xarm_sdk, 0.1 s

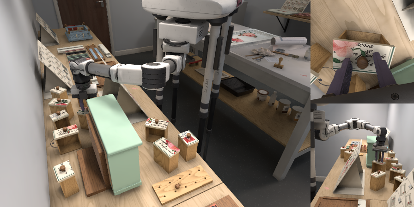R 606 -299 122, 1 -1 -100, -57 82 -1, 36. Base. Camera 1205 406 718, -73 -40 -55, -48 88 0
arm.set_servo_cartesian([606.2, -299.0, 121.6, -179.5, 0.1, -145.0])
arm.set_gripper_position(281)
base.move(0.0, 0.0, 0.0)

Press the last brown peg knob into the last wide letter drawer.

arm.set_servo_cartesian([606.2, -298.9, 122.0, -179.6, 0.1, -145.0])
